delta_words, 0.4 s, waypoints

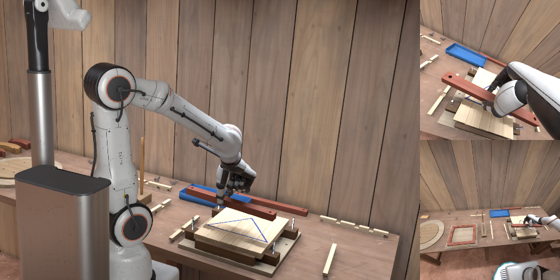R 84 598 1409, -16 98 11, 53 -1 85, 11, tips 21 45 176, 22 89 178, 10 64 89, -15 61 79, -31 60 72. Base. Camera 790, 2 27 96, 100 -6 0

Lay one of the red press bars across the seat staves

R right 12 down 61 near 32 ccw 3 close 11t504533488i505466486m500500500r500500500l501500500
